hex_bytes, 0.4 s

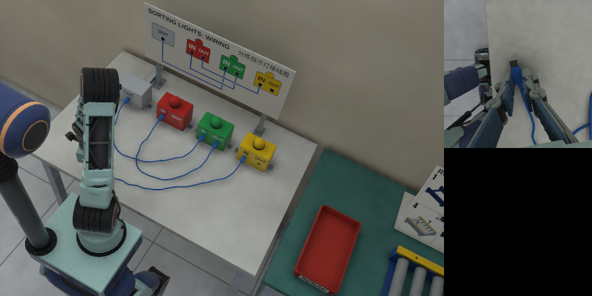R -295 1441 839, -2 100 1, 21 0 98, 14. Base. Camera 1468, 11 82 56, 99 -13 0

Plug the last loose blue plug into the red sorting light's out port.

80080E77C80080081CFFF800800800
